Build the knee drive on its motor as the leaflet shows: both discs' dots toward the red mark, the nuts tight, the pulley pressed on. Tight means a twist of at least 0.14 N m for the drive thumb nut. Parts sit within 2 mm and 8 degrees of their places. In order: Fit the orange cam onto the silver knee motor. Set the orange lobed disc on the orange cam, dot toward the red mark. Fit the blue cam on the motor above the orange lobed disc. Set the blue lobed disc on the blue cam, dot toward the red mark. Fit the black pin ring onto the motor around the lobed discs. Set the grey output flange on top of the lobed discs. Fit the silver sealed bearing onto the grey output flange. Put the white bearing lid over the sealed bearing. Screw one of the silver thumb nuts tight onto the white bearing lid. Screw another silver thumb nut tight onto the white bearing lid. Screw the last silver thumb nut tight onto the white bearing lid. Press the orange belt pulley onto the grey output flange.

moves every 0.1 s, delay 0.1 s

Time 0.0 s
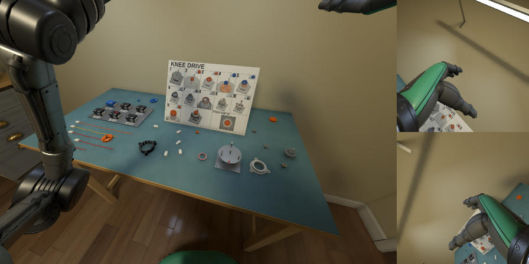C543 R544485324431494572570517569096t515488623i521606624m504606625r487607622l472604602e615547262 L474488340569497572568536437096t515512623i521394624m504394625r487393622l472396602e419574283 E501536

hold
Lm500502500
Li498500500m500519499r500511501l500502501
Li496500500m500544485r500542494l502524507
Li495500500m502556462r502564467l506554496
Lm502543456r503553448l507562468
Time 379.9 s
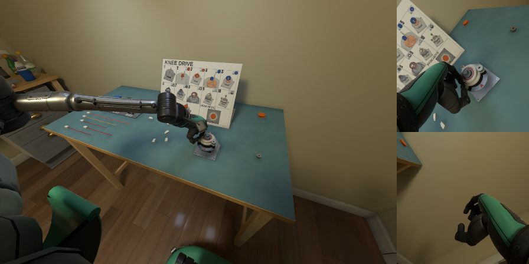C543 R638579278554571545508442581015t517526607i517568608m506543574r490540566l479539560e602539154 L494595343500600500436500423003t519467606i518440607m506457570r490459562l478460556e400526302 E522536

Lt498492497i501507497
L501500500500500500500t498491496m500499499l500499499
Li502508496m500499498r500500499l501499499
Lt499490495r500500499l501499499
Li502509495r500500498
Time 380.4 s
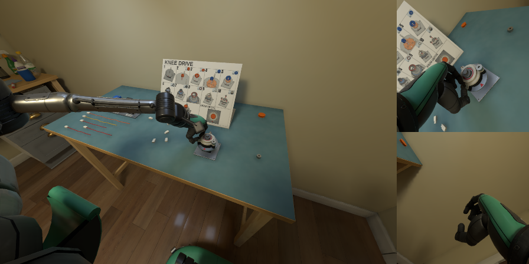C543 R638579278554571545508442581015t517526607i517568608m506543574r490540566l479539560e602539154 L494595343500600501435500424004t519466606i518440608m506456567r490458560l479459555e399526301 E522536

Lt499491496i502508496m500500499l500500499
L502501500499502500500t499496498i500504498r499500500
L502502500t500501500i500499500m500500501r500500501l500500501
L502502499499485500500m500500501l500500501
L501502499499463500500t500502500i500497500
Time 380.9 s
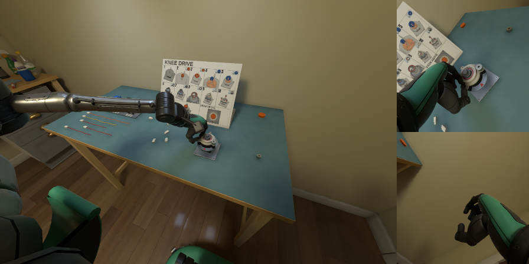C543 R638579278555571545508442581015t517526607i517568608m506543574r490540566l479539560e602539154 L494595343500600500436500423004t519467606i518440607m506456567r490459560l478459554e399526301 E522536

L500501499500448500500
L500500499501442500500
L500499499502440500500e551495528
L500499499501440501500m500501503r500500502l500500501
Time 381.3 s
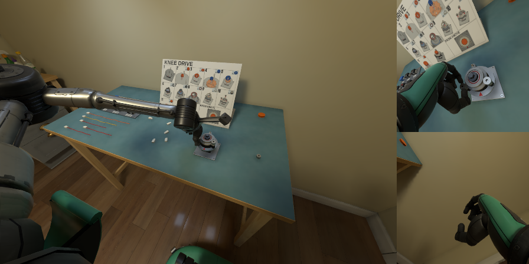C543 R638579278554571545508442581015t517526607i517568608m506543574r490540566l479539560e602539154 L494596342501600499504499400007t519469606i518437607m506456567r490458560l478459554e410526309 E522536

L500499498501440501500t499500500e552501520
L501499497500440501500m500501505r500501505l501501504e550501515
L501499498500456501500m500500505r500501505l501502504e536494508
L501499499500481501500t500493498i501506498m500500503r500501502l501501502
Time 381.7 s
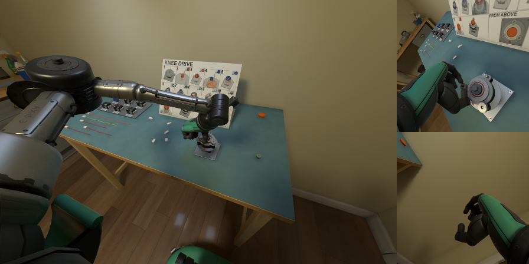C543 R638579278554571545508442581015t517526607i517568608m506543574r490540566l479539560e602539154 L494596341501600499577499437007t517469606i518437607m506457571r490459563l479460557e430525317 E522536

L500499501501511501500t502486494i502514493m500499498r500500498l500500499
L499499502500537500500t504478488i504520488m500500497l500500497
L499500502499551500500t502483491i503515491m500500497r500500497l501500497e459492488
L500500503500556500500m500500497r500500497l501499498
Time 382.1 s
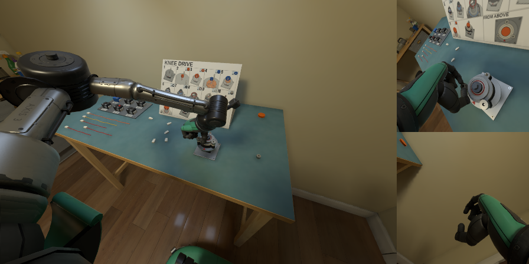C542 R638579278554571545508442581015t517526607i517568608m506543574r490540566l479539560e602539154 L494596342500600499558499418003t519466606i518440607m506456571r490459563l479461557e430524317 E522536

L501501503500557500500t500482489i503517489m500500497l501499498
L502502503499557500500t500485491i501514491m500500497r500500497l500500498
L502502502499555500500t500484491m500500497l500500498e456507475
L502502502499553500500t500484490i501515491m500500497r500499497l500500498
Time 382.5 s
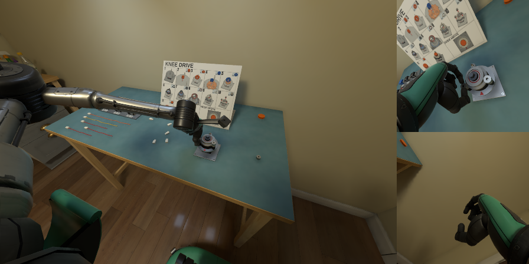C542 R638580279555571545508442581015t517526607i517568608m506543574r490540566l479539560e603540155 L494597343500600499479499402003t519466606i521440607m506456567r490460560l479460554e410525309 E522536

L503502501499544499500t499485491i499513492m500500497l500499498
L502502501500524499500
Lt498485492m500499498r499499498l500499499
Lt497486492i503512493l500499499
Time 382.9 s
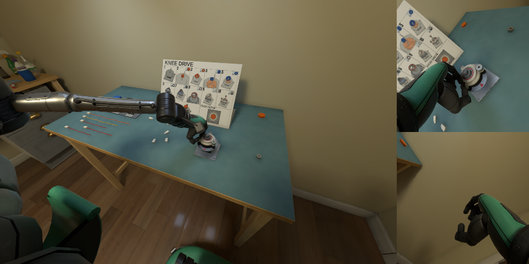C543 R638579278555571545508442581015t517526607i517568608m506543574r490540566l479539560e603539154 L494596343500600501435500424004t521467606i518440607m507456564r491459557l479459552e400526302 E522536

Lr499499499
L501500500500500500500r500499499
hold
hold
